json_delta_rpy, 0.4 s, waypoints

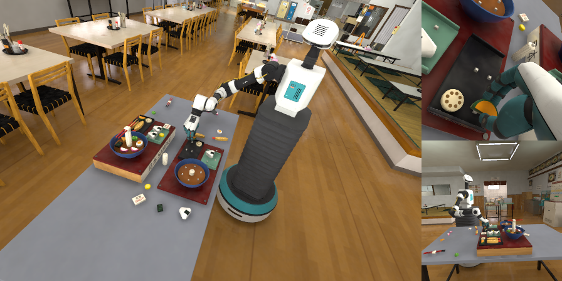R 448 -419 832, -4 0 -100, 99 15 -4, 17, tips 15 30 124, 24 63 125, 6 62 126, -10 42 56, -22 42 51. Base. Camera 1259 35 1602, -71 -29 -64, -50 85 17

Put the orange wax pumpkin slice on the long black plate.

{"arm": {"position": {"x": 2.1, "y": 2.3, "z": -12.6}, "rotation": {"roll": 0.1, "pitch": -0.2, "yaw": 6.9}, "grip": 0.03, "thumb": {"thumb_x": 1.9, "thumb_y": 17.3, "thumb_z": -5.4}, "index": {"index_x": -1.4, "index_y": -8.3, "index_z": -2.2}, "middle": {"middle_x": -0.8, "middle_y": -9.4, "middle_z": -4.3}, "ring": {"ring_x": -0.1, "ring_y": 0.2, "ring_z": -0.3}, "little": {"little_x": 0.7, "little_y": -0.9, "little_z": 0.8}}}
